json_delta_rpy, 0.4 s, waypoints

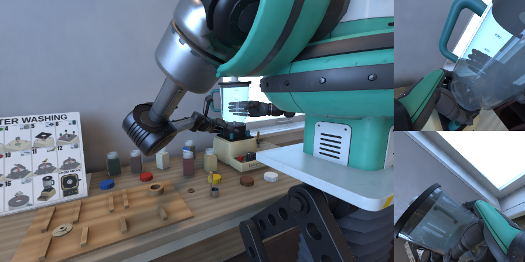R 525 -129 238, 7 100 0, 100 -7 0, 96, tips 16 -22 119, 22 111 122, 4 109 124, -12 107 122, -27 100 104. L 525 -105 142, -23 -90 -37, -97 25 0, 96, tips 14 11 123, 21 -103 125, 4 -102 126, -13 -100 122, -28 -105 101. Base. Camera -214 372 343, 90 -36 -24, -38 -92 -3

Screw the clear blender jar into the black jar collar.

{"right": {"position": {"x": -4.2, "y": 3.9, "z": 1.3}, "rotation": {"roll": -0.1, "pitch": 0.0, "yaw": -15.3}, "thumb": {"thumb_x": -3.4, "thumb_y": 29.2, "thumb_z": 6.2}, "index": {"index_x": -1.1, "index_y": -20.0, "index_z": 6.0}, "middle": {"middle_x": -0.2, "middle_y": -8.9, "middle_z": 0.9}, "ring": {"ring_x": 1.0, "ring_y": -7.0, "ring_z": 2.0}, "little": {"little_x": -0.2, "little_y": 2.7, "little_z": -1.4}}, "left": {"position": {"x": -0.1, "y": -1.2, "z": -0.3}, "rotation": {"roll": 0.2, "pitch": 0.1, "yaw": 0.2}, "grip": 0.87, "thumb": {"thumb_x": 2.1, "thumb_y": -46.4, "thumb_z": 1.2}, "index": {"index_x": -0.5, "index_y": 25.2, "index_z": 3.6}, "middle": {"middle_x": -0.3, "middle_y": 17.2, "middle_z": 0.4}, "ring": {"ring_x": -0.1, "ring_y": 8.0, "ring_z": 1.0}, "little": {"little_x": 0.2, "little_y": 0.8, "little_z": 0.5}}}
